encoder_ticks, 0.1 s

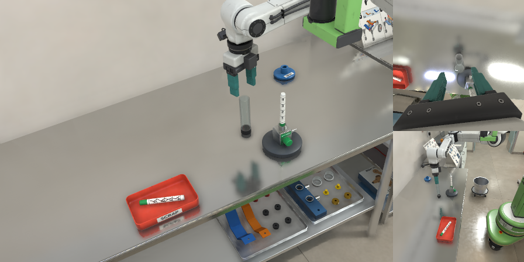R joints 28 86 -99 116 83 -84 -108, 779 185 180, -1 0 -100, 30 -95 0, 60. Torso joints 476. Base. Camera -91 631 856, 73 -24 -65, -40 -91 -12
2362,3032,918,3372,2992,1097,817,60,476,0,0,2048

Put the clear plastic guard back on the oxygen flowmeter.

2364,3022,906,3372,2975,1104,809,60,476,0,0,2048
